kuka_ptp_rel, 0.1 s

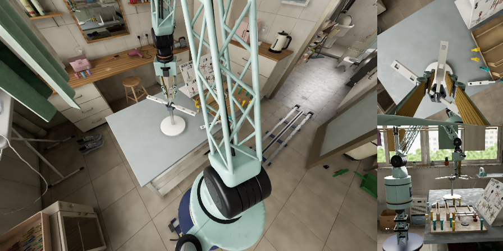R joints 15 29 117 0 34 21, 661 -173 1091, 0 0 -100, -60 -80 -1, 37. Torso joints 221. Base. Camera 38 163 1643, 48 -38 -79, -62 -78 0

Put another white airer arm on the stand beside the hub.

PTP_REL {A1 0.21, A2 -0.99, A3 -0.28, A4 0.00, A5 1.20, A6 -0.21}
GRIP(36.3)
